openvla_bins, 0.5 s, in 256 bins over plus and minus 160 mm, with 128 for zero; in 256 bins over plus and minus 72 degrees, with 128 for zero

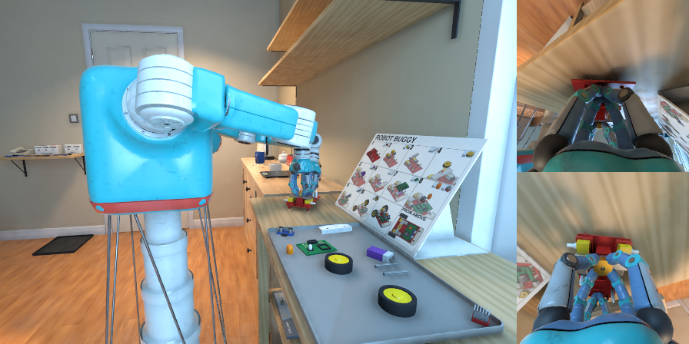R 153 74 970, 1 98 17, -44 -15 88, 18, tips 0 -16 122, 15 0 122, 0 16 122, -16 0 123. L 202 82 1077, -14 96 -23, 89 22 39, 0, tips 0 5 123, 5 0 124, 0 -5 124, -5 0 124. Base. Camera 1111, -1 -98 -17

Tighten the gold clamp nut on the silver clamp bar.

128 127 128 128 143 131 7 128 128 128 128 128 128 128 128 128 128 128 128 128 128 128 128 128 128 0 128 128 128 128 128 128 128 128 128 128 128 128 128 128 128
